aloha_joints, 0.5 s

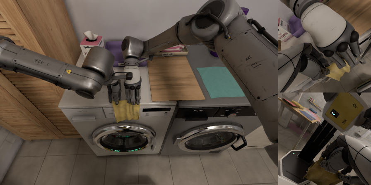R joints 100 18 -126 63 -13 95 34, 494 16 82, -31 0 -95, -95 0 31, 0, tips 18 47 132, 25 60 135, 7 60 135, -11 56 132. L joints 86 56 -93 137 62 -75 105, 492 99 82, -32 -1 -95, -95 0 32, 0, tips 18 -45 134, 25 -60 136, 7 -59 135, -11 -53 132. Torso joints 704. Base. Head 0 49. Camera 134 1 550, 66 0 -75, 0 -100 0
[1.503, 0.973, -1.630, 2.397, 1.077, -1.312, 1.840, 0.00, 0.018, -0.045, 0.134, 0.025, -0.060, 0.136, 0.007, -0.059, 0.135, -0.011, -0.053, 0.132, 1.749, 0.313, -2.205, 1.108, -0.231, 1.656, 0.587, 0.00, 0.018, 0.047, 0.132, 0.025, 0.060, 0.135, 0.007, 0.060, 0.135, -0.011, 0.056, 0.132, 0.704, 0.000, 0.000, 0.000, 0.000, 0.851]

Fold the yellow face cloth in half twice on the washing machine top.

[1.470, 0.930, -1.641, 2.272, 1.081, -1.271, 1.760, 0.00, 0.020, -0.062, 0.126, 0.022, -0.047, 0.131, 0.006, -0.053, 0.132, -0.011, -0.053, 0.132, 1.666, 0.232, -2.238, 0.876, -0.225, 1.783, 0.528, 0.00, 0.019, 0.061, 0.127, 0.023, 0.050, 0.131, 0.006, 0.055, 0.133, -0.011, 0.056, 0.131, 0.704, 0.000, 0.000, 0.000, 0.001, 0.852]
